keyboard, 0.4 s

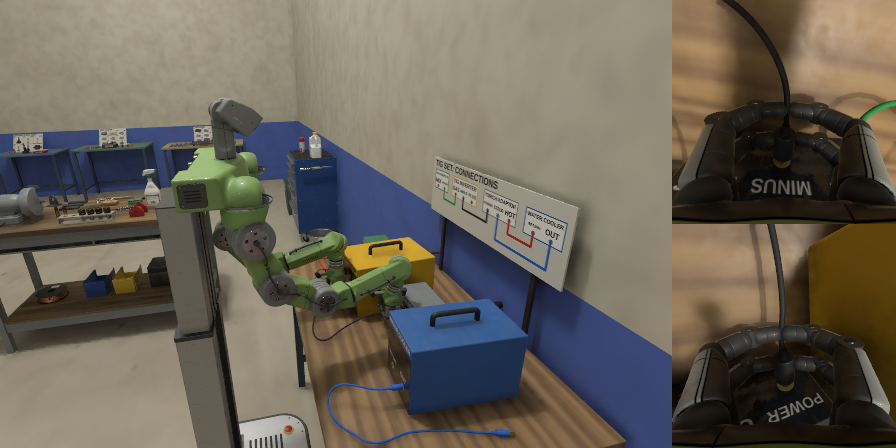R 176 829 1230, -12 94 32, -17 -34 92, 0, tips 18 -10 130, 18 5 130, -18 17 129, -18 -18 129. L -20 834 1352, -1 100 -1, -35 1 94, 0, tips 18 11 130, 18 -5 130, -18 -16 129, -18 18 129. Base. Camera 877, -1 35 94, 100 2 0

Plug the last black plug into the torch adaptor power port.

R> d5 w2 L> d5 w2
